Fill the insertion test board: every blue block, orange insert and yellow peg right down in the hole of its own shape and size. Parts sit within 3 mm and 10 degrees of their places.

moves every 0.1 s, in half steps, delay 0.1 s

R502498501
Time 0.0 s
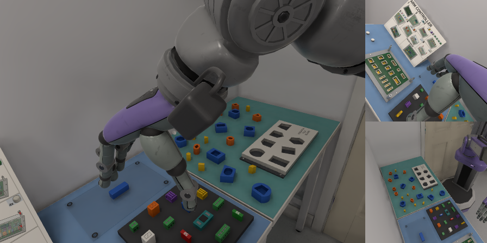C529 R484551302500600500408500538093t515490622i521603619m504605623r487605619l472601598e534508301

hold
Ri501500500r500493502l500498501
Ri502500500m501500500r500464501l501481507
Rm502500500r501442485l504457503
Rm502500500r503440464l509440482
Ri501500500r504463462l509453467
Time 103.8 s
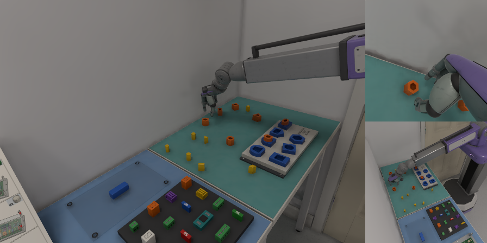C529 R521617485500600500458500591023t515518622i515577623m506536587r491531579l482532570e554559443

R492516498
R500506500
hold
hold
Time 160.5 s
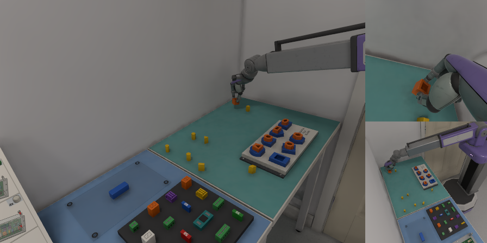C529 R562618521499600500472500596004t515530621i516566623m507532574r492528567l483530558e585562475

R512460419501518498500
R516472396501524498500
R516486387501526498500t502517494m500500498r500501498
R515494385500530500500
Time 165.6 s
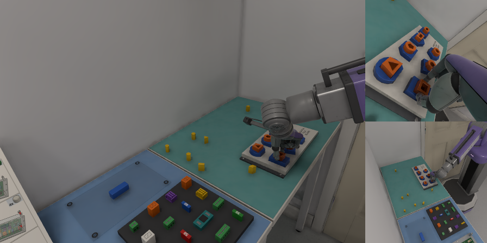C529 R574620406503600501570497572009t515527622i516570623m507532570r492529565l483531556e576561374

R464468500503492504500t500496500i500503500m500500503r500500503l500500502
R429480498505484507500t500496500i500502500m500499507l500499506
R402492496506478510500m500502510r499501509l500500506
R393496496507472513500m500502507l500501509
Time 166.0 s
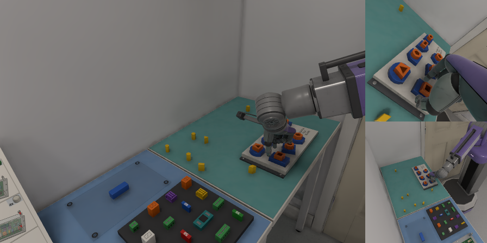C529 R562616405499600504563498578016t515522622i516573623m507532577r492529570l483530561e569557372

R390500496507468513500m500501504
R389500498506466514500i499500500m499501503r500501503l500501503
R391500499505466516500m499501503r500501503l500501502
R390500501505466516500m500501503l500501504
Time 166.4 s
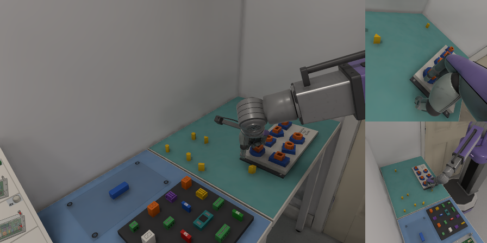C529 R539616405490599507544499590018t515521622i515574623m506534582r492530576l482532567e557558368

R390498501505468516500m500501503r500501502
R390498501504468515500m500501503
R399502501502472514500m500501503
R414508502500478513500m500501502l500500501
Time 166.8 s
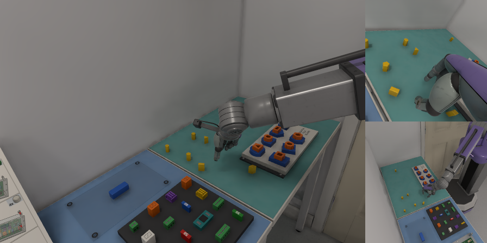C529 R519616405481598506527499596018t515521622i515574623m506535585r492531579l482532570e549559368

R441518502502484510500m500502502
R470526501501490507500
R491520500
hold
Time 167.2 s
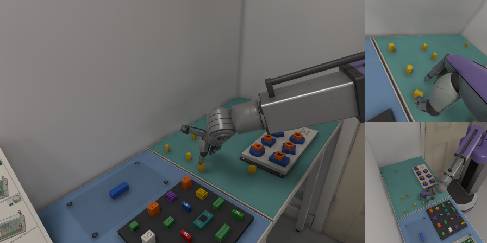C529 R508621405475597504517500599019t515521622i515574623m507537587r492531579l482532570e542564369

hold
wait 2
R503504499t500501500
R504512497t500505500i500496500
R504516497t500508500i500493500
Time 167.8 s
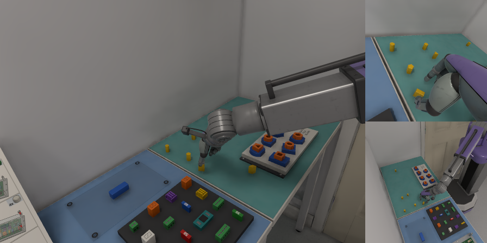C529 R509621405474597504517500599019t515521622i515574623m506537587r492531579l482532570e542564369

R503518499t500510500i501490499
R501520498t501504499i501497499m500499499r500500499
R501520498t500499500i500501500
R501512498t500500501i500502501
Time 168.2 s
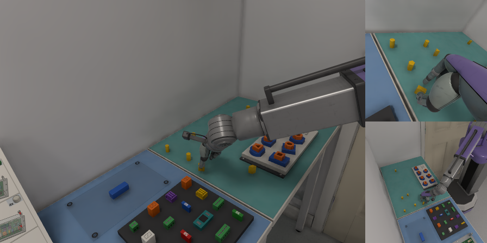C529 R509626404474597504517500599005t515530621i516565622m507536587r492532578l482532570e542569368

R502504501t500502501i500499501
Rt500503500i500498500m500500501
Ri500498500
Rt501509498i501492499m500500499r500499498l500500499
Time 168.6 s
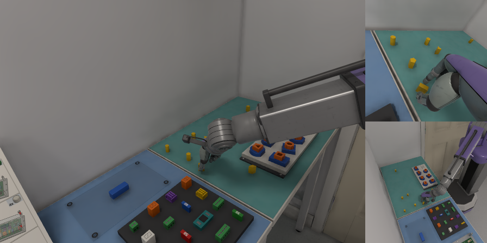C529 R509627404474597504517500599005t515531622i516566623m507536586r492532578l482532570e542569368

Rt500503500i500497500m500501500r500500499l500500501
Rt499503500i500496499
Rt499501501i501495499
Rt499503500i500497499
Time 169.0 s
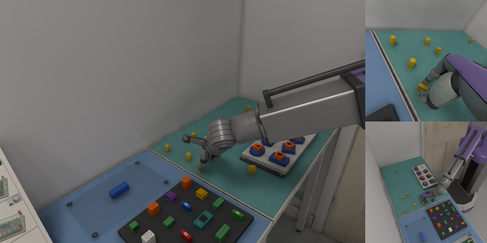C529 R509627404474597504517500599000t516536622i516561622m507536587r492531578l482532570e542569368

Rt500504500i500499500
Rt501504499i500499500l500501500
Rt501508496i501492498m500498497r500499496l501500498
Rt501512495i502486496m500498496l502499496
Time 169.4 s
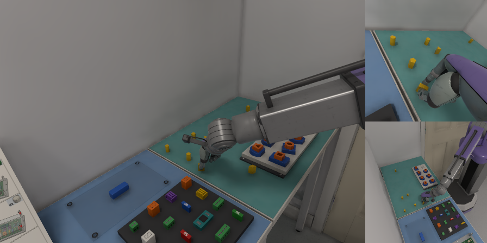C529 R509627404474597504517500599000t515538622i516559622m507537587r492532578l482532570e542569368

Rt501512495i502486496m500498496r500499496
Rt502514495i503485495m500498496r500499496l502499496
Rt502515494m500498496r500499496l501499496
Rm500498496r500499496l501499496
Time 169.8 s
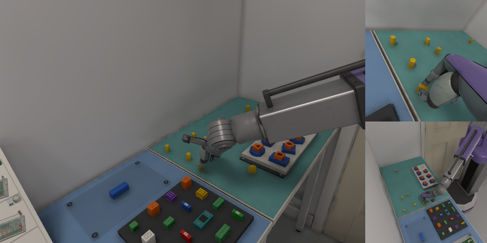C529 R509627404474597504517500599000t515538622i517557621m506534582r492530573l483531565e542569368

Rt502516494i501487496m500499496r500499496l501500496
R502496501m500499496r500499496l501500497
R500488500m500499496r500499496l501500497
R499478502t503516494m500499496r500499496
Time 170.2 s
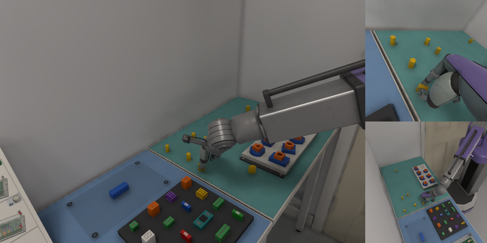C529 R509627405474597504517500599000t515538622i517556621m506533578r492529569l483530560e542569368

R501470503m501499496r500500496l500501498
R503468504m501499496
R504476502
R502488501m500500497r499500497l501500499
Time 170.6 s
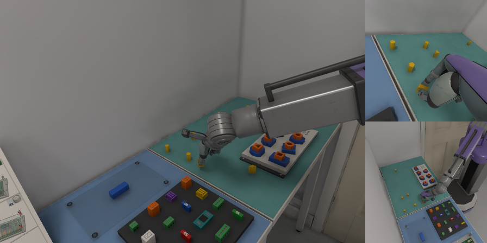C529 R508621405474597504517500599000t515538622i517556621m507532573r492529565l483531557e542564369

hold
hold
R507480504500496500500
R516460508500492500500
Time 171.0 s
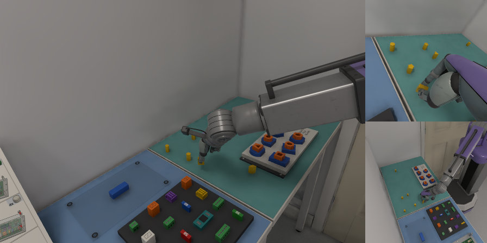C529 R508621405474597504517500599000t515538622i517556621m507532571r492529564l483530556e543563369

R541450521497486501500
R565454535497480501500
R586464547497476501500
R596478555497472501500
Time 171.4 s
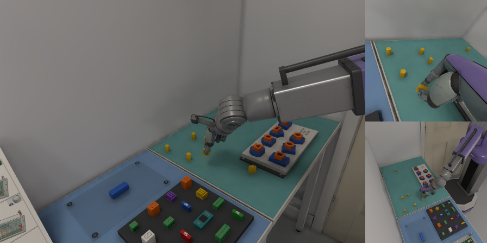C529 R517612410474597500506501600000t515538622i517556621m507532571r492529564l483530556e557555375

R602490560497470501500
R606494564498468499500
R606496566496466498500
R600498568496466498500
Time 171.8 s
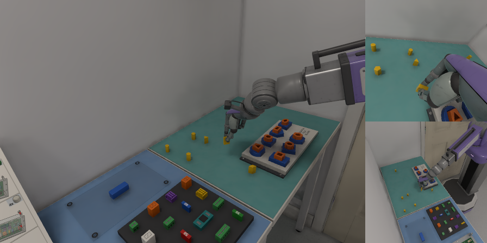C529 R537610422475597493485504599000t515538622i517556621m507532571r492529564l483530556e580552388

R596500572496466498500t504516493i502488496m500501499
R593502573496466498500
R595504574496466498500
R598502572498468499500
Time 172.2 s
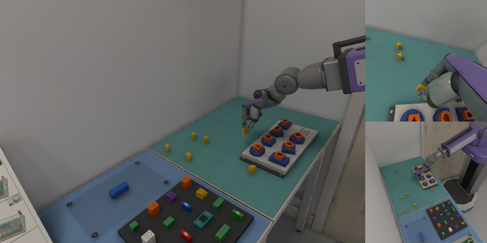C529 R556610436478596484462507592000t515538622i517556621m507533570r492529564l483530556e599552405

R606502562499470497500
R607502549499472497500
R601502535499476497500
R589504524499480497500
